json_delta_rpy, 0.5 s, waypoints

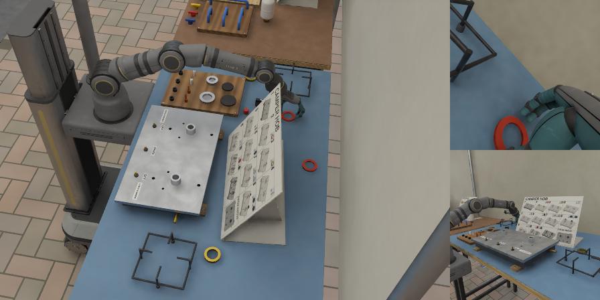R 715 70 3, 0 0 -100, 100 0 0, 48, tips 13 9 105, 18 71 106, 4 70 106. Base. Camera 657 -1205 1229, -9 65 -76, 99 17 3

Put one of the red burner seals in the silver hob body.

{"arm": {"position": {"x": 0.0, "y": 0.5, "z": -7.7}, "rotation": {"roll": 0.1, "pitch": -0.1, "yaw": 0.0}, "grip": 0.74, "thumb": {"thumb_x": 0.0, "thumb_y": -6.3, "thumb_z": -0.1}, "index": {"index_x": 0.0, "index_y": 4.6, "index_z": -0.1}, "middle": {"middle_x": 0.0, "middle_y": 5.3, "middle_z": -0.1}}}
